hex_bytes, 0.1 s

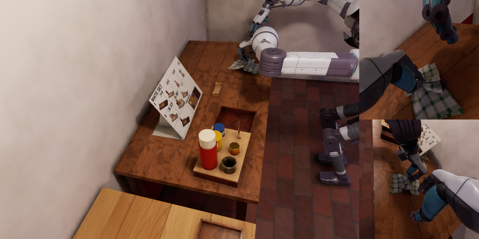R 456 854 1697, 0 100 0, -85 0 -52, 70, tips 21 13 153, 30 103 154, 6 103 154. L 346 956 1569, 0 100 0, 87 0 -49, 0, tips 19 -49 153, 29 -63 155, 4 -60 154. Base. Camera 1027, -9 69 72, 99 13 0

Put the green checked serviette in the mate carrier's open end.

80080080080080080068A800800800800800800800800800800800800800800800FFC800800800800800800800800800800800800
